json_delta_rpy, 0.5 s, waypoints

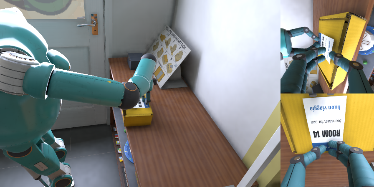R 535 -114 845, 5 -1 -100, 28 96 0, 5, tips 0 -12 143, 12 11 145, -12 10 145. L 426 -85 857, 83 -23 -50, -50 7 -86, 7, tips 0 12 145, 12 -11 146, -12 -12 146. Base. Camera 87 -826 1533, 40 69 -61, 89 -44 8

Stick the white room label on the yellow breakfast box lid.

{"right": {"position": {"x": -0.9, "y": -1.6, "z": -5.2}, "rotation": {"roll": 0.1, "pitch": 0.0, "yaw": -0.1}, "grip": 0.08, "thumb": {"thumb_x": 0.0, "thumb_y": -2.0, "thumb_z": 1.1}, "index": {"index_x": 0.0, "index_y": 1.7, "index_z": 1.0}, "middle": {"middle_x": 0.0, "middle_y": 2.8, "middle_z": 1.2}}, "left": {"position": {"x": 1.0, "y": -1.4, "z": -0.4}, "grip": 0.06, "thumb": {"thumb_x": 0.0, "thumb_y": 0.1, "thumb_z": -0.2}, "index": {"index_x": 0.0, "index_y": -0.5, "index_z": 0.2}, "middle": {"middle_x": 0.0, "middle_y": 1.2, "middle_z": -0.3}}, "base": {"forward": -0.1, "left": 0.0, "turn_left": 0.0}}
